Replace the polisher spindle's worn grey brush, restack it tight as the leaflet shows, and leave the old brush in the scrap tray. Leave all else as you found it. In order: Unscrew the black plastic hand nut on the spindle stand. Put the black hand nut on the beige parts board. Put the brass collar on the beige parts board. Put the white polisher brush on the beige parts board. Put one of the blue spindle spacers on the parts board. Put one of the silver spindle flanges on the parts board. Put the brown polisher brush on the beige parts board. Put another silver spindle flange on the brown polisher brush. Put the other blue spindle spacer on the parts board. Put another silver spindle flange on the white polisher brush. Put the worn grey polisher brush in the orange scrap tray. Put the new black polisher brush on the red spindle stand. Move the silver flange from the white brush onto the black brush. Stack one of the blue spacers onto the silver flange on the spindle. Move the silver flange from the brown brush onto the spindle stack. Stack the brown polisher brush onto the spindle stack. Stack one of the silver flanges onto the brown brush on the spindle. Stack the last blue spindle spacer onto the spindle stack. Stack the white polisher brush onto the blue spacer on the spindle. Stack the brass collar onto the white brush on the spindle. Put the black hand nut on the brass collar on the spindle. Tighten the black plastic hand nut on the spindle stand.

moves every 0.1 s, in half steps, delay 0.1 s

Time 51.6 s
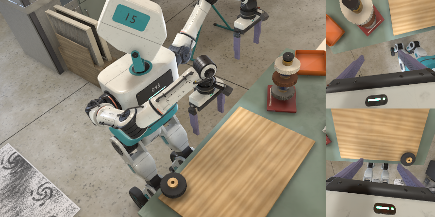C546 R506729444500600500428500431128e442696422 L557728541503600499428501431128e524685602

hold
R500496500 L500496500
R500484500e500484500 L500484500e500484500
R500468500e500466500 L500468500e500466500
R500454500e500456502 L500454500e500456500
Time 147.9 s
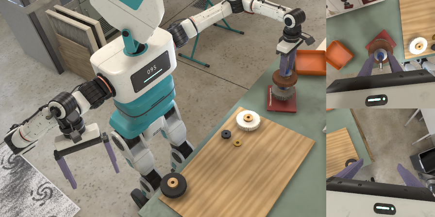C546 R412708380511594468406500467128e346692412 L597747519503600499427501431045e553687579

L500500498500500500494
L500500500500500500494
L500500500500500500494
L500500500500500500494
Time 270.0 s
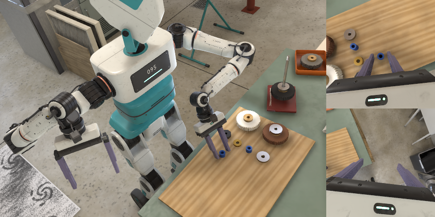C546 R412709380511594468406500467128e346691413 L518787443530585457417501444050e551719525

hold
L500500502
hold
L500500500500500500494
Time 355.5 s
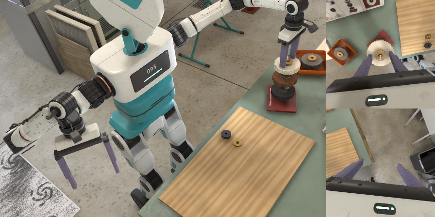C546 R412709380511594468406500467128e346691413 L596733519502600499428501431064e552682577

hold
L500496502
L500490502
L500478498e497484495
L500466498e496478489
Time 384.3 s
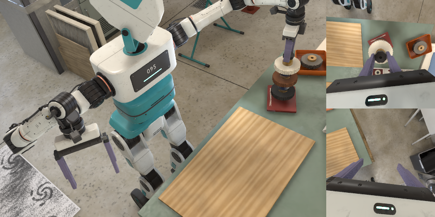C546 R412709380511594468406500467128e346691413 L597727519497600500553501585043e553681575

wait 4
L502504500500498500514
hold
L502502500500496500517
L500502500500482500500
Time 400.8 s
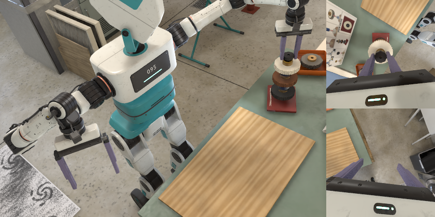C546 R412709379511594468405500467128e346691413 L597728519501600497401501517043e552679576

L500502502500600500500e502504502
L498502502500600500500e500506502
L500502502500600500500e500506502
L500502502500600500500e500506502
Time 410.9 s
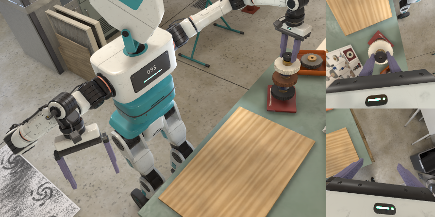C546 R412709380511594468406500467128e346691413 L597728519499600497441501581043e552680576

L505498503500528500500
L505498503500530500500
L505498503502530500500
L505498503502528500500
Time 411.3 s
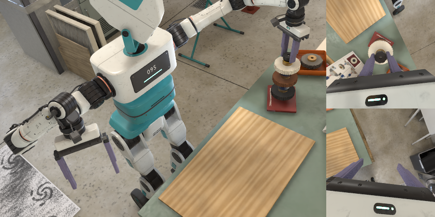C546 R412709380511594468406500467128e346691413 L597728519498600497461501592043e552681576

L504498501502522500500
L504500501502516500500
hold
hold
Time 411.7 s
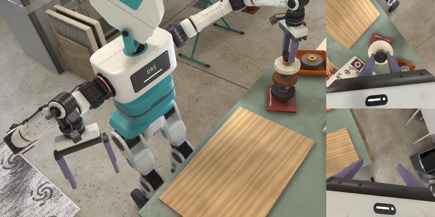C546 R412709380511594468406500467128e346691413 L597728519497600498476501597043e552681576

L504500501502506498500
L504500501502512498500e498492500
L504500501500520500500
L504500501500526500500
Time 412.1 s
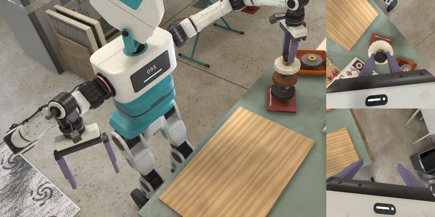C546 R412708380511594468406500467128e346691413 L597728519497600498483501599043e552681576

L506500501500530500500
L506500501500530498500
L504500501500530498500
L504500501500528498500
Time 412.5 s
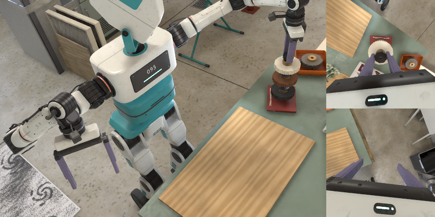C546 R412709380511594468406500467128e346691413 L597728519497600499506501600043e552681576

L504500501500522498500
L504498501500516498500
hold
hold
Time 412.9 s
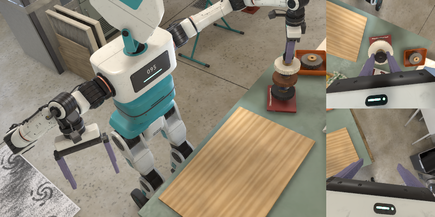C546 R412709380511594468406500467128e346691413 L597728519497600499522501598043e553682576

L504498501500506498500
L504498501500512498500
L502498502500518498500
L502498502500526498500
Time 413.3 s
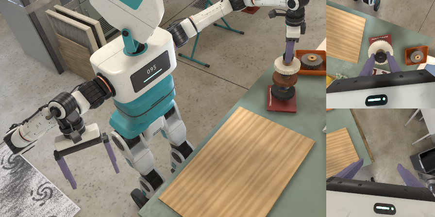C546 R412709380511594468406500467128e346691413 L597728519497600499528502596043e553682576

L502498502500530498500e498494500
L502498502500530498500e498492500
L502498502500530498500
L502498500500528498500
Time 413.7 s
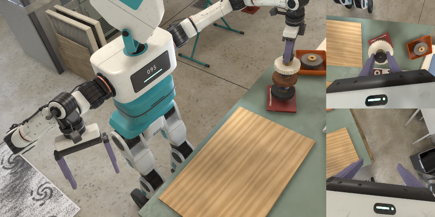C546 R412709380511594468406500467128e346691413 L597728519497600500549502587043e552681576

L502498500500522500500
L502498502500516500500
hold
hold
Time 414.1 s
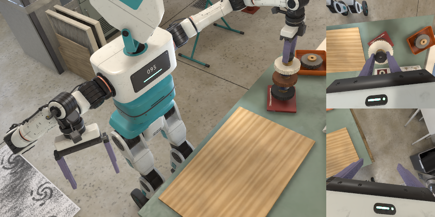C546 R412709380511594468406500467128e346691413 L597728519497600501562502578043e553682576

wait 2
L502498500500500498515
hold
L502498500500496500517
L502498500500482500500
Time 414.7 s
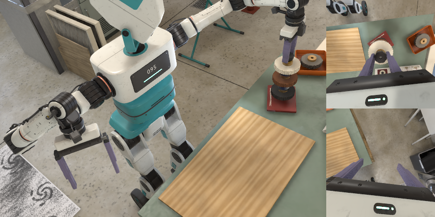C546 R412709380511594468406500467128e346691413 L597728519497600500563501578043e553682576

L502498500500462500500
L502500498500434500500
L502500498500412500500e498494498
L500500500500402500500e498490500
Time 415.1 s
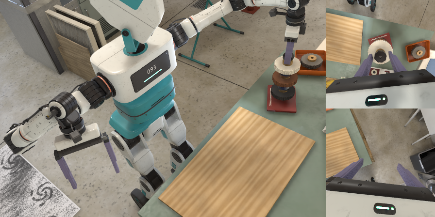C546 R412709380511594468406500467128e346691413 L597728519497600499529502596060e553682576

L498500500500400500500e498494500
L498500500500398500500e500496500
L500500500502398500500e500496498
L502500500500400500500e500494498
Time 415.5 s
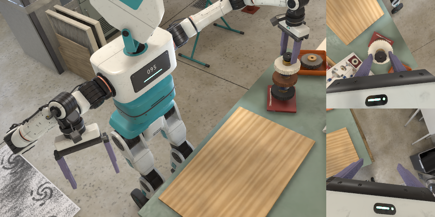C546 R412708380511594468406500467128e346691413 L597728519498600498454501589060e552680576

L502500500500400500500e498496500
L500500500500400500500e498496500
L500500500500400500500e498496500
L500500500500398500500e498496500
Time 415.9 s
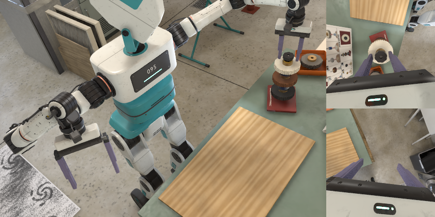C546 R412709380511594468406500467128e346691413 L597728519500600497405501533060e552679576

L500500500500398500500e498496498
L500500500500400500500e498496500
L500498500500400500500e500496500
L500500500500400500500e498494500
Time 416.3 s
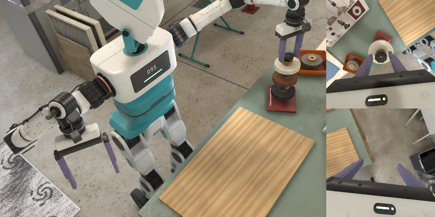C546 R412708380511594468406500467128e346691413 L597728519503600498410502457060e551678576

L500502500500400500500e498496500
L500500498498400500500e498496500
L500500500498398500500e498494500
L500500500500398500500e498494498
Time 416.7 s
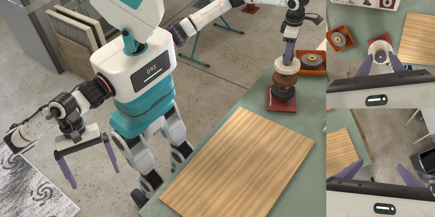C546 R412709380511594468405500467128e346691413 L597728519503600500465501406060e551677576

L500498500500400500500e498494498
L500500500500400500500e498494500
L500500502500402500500e498494500
L500500502498422500500
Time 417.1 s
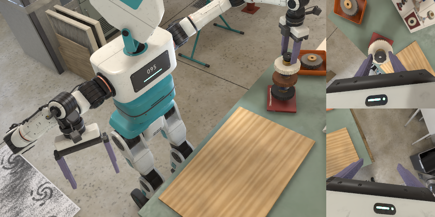C546 R412708380511594468406500467128e346691413 L597728519502600502540501408060e551676575

L500500500498446500500
L500500500500470500500
hold
hold
